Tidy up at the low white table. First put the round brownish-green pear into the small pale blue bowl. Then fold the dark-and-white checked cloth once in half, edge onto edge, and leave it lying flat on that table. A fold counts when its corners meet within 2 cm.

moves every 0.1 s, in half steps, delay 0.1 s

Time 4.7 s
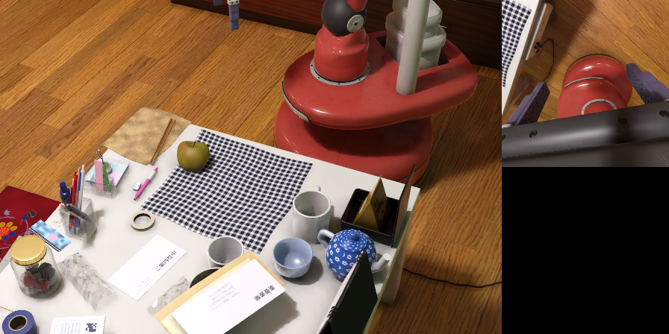C544 R478743631500600500465500594110e558665660

hold
R495508485498496504500
R490520459493490507500
R484532432491484511500
R482540418489480515500
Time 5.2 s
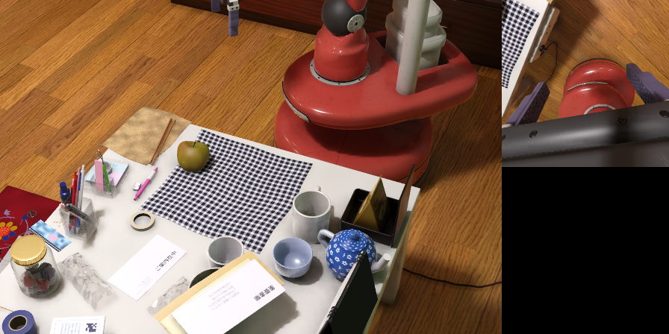C544 R477746625497600497460501592110e557665660

R479544410486478519500
R477546403486476519500
R477546401486476519500
R477546401486476521500
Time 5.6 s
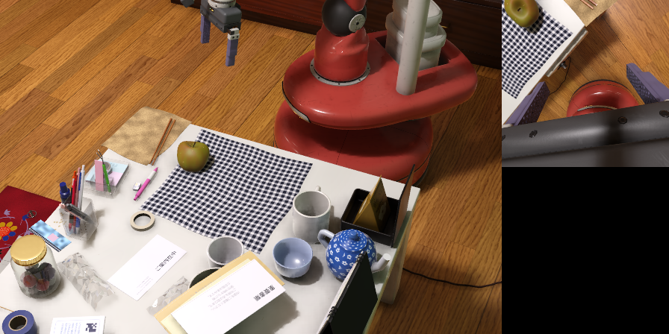C544 R472755605486598487445503584110e551665656

R479546402484476521500
R479546402484478519500
R479542406486478519500
R480538414486480517500
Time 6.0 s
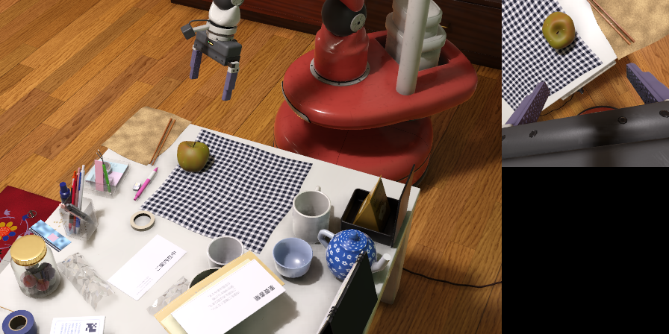C544 R468766584476594474432503573110e542666648

R485532426489482515500
R488526441491486513500
R492516461493490509500
hold
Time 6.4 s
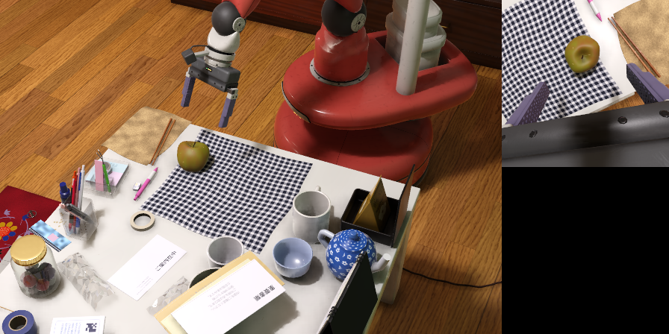C544 R465773569471589465423500564110e533669640

R498498498
hold
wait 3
R502496502
hold
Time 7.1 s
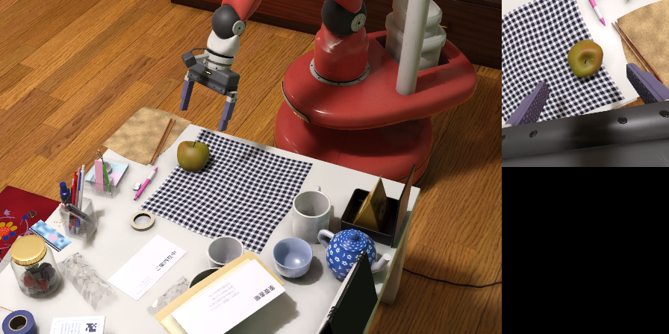C544 R464773568470588464423500564110e532669639

hold
R500500502
hold
R498504500500500500497
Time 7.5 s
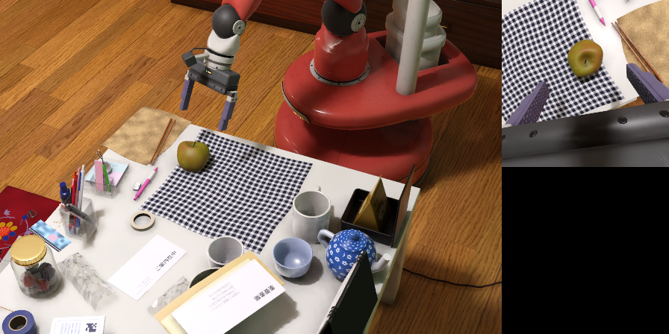C544 R464773568470588464423500564110e532669639

R493526491
R484550482500500500496
R478564474
R479568472498500500496
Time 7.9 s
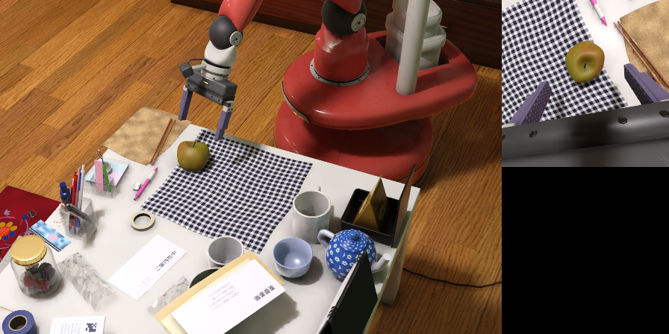C544 R462780566470589464423500564104e528671636

R480562474
R482552480500500502496
R487538485
R491528489500500500496
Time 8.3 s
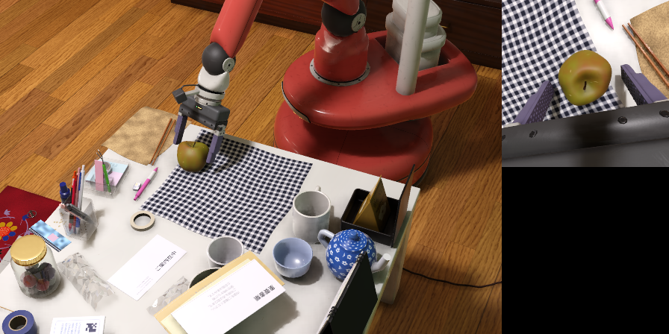C544 R458793560470588464423500564096e518678627

R494512495
hold
hold
R500498502500500500496
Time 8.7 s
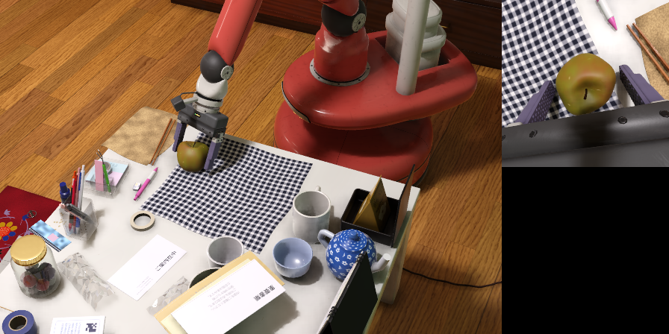C544 R457796559470588464423500564092e515680624

hold
R500498502500500500496
hold
R500498500498500502496
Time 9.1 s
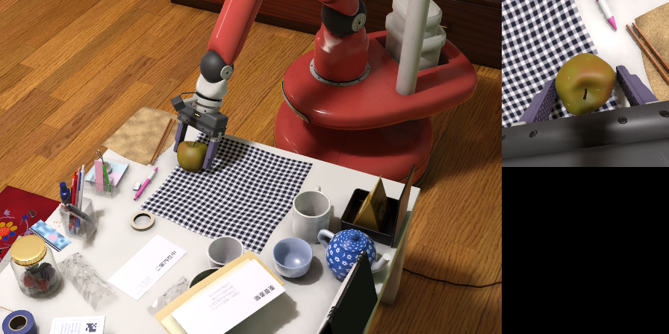C544 R457796559470589464423500564084e515680624

hold
R500498502500500500496
hold
R502498500500500500496
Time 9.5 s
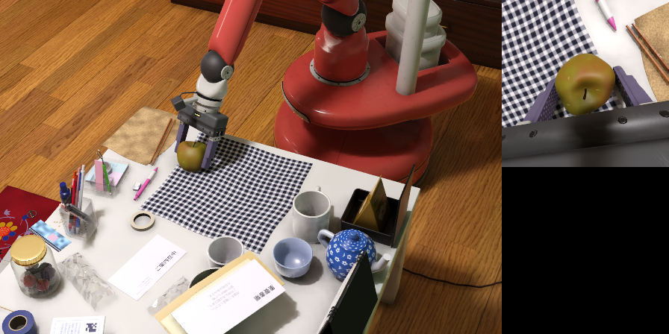C544 R457796559470588464423500564076e515680624

hold
R500498502500500500496
R500498502
R500494502500500500496
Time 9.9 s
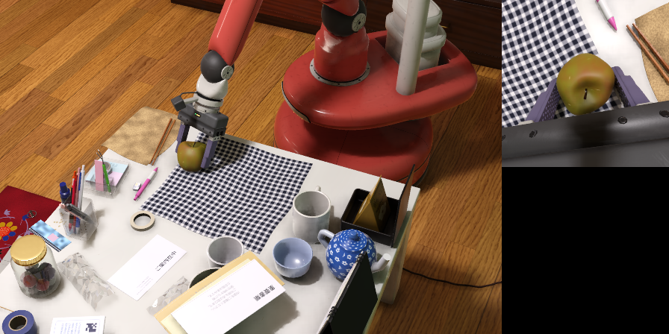C544 R457796559470588464423500564072e515680624

R500476500
R502452500500500500496
R505430494500500500505
R509420489
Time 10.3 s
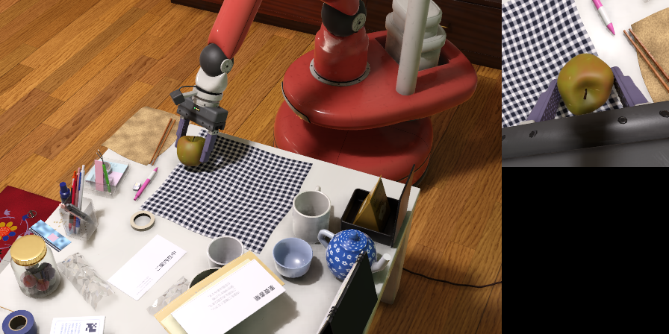C544 R457790559470588464423500564070e518678626

R514422481
R516434481498500500505
R509460489
R502484496
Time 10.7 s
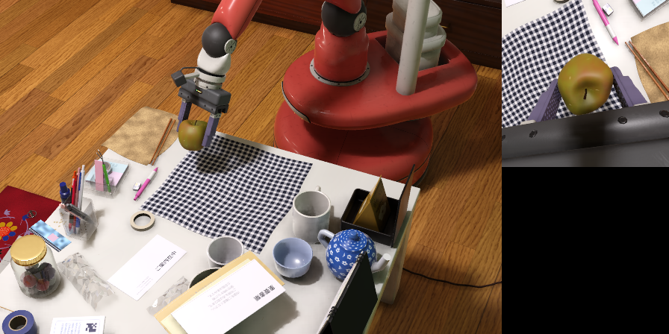C544 R459775555470588464423500564068e526674629

hold
hold
R518494478502502500500
R537492451504504498500
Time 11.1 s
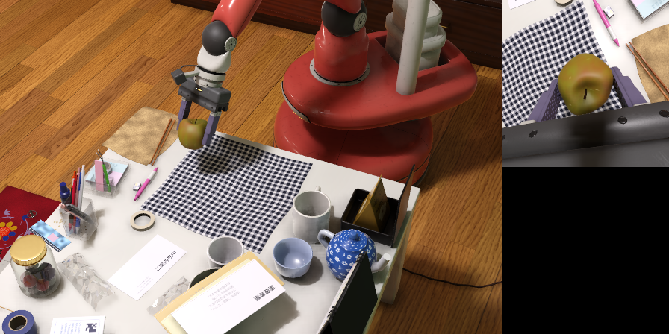C544 R461774554471589464423500564068e527674629

R551490429504506496500
R558488421505508494500
R562486416505508494500
R563488414505508494500
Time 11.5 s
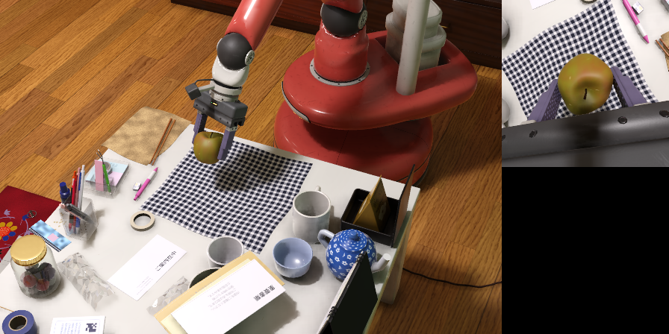C544 R471773539472591469426500567068e531675621

R563490412505510494500
R565492412505510494500
R565496410505508494500
R563498412505508494500
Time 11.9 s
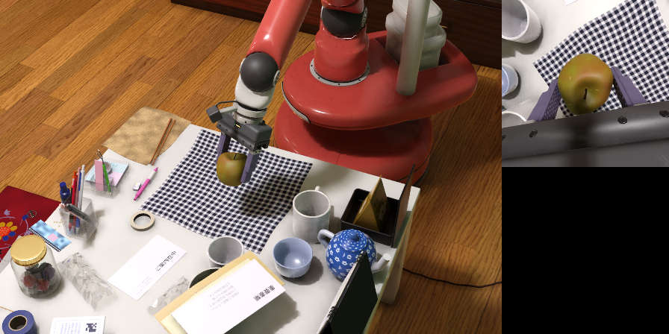C544 R484771520474593474431501573068e535681609

R563502412505508494500
R565504412505508492500
R565508412505508492500
R563508414505508494500
